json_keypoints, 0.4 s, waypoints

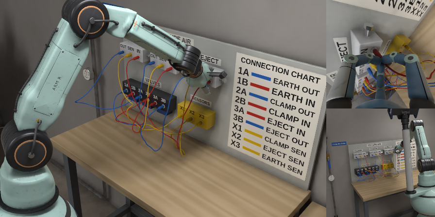R 639 -89 323, 73 25 -63, -68 20 -71, 1, tips 0 -7 130, 9 5 133, -7 4 133. Base. Camera -397 -860 880, 64 61 -46, 69 -72 0
{"arm": {"points": [551.1, -118.8, 398.3, 646.6, -90.7, 330.4, 632.1, -86.5, 315.2], "thumb": [0.0, -7.0, 130.4], "index": [9.4, 5.2, 132.7], "middle": [-7.4, 4.0, 133.1]}, "base": [0.0, 0.0, 0.000]}

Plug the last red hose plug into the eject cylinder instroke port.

{"arm": {"points": [566.5, -118.5, 397.6, 661.6, -90.4, 329.3, 648.1, -86.5, 315.0], "thumb": [0.0, -3.9, 128.5], "index": [0.0, 0.0, 126.1], "middle": [2.6, -1.4, 125.4]}, "base": [0.6, 0.0, 0.000]}
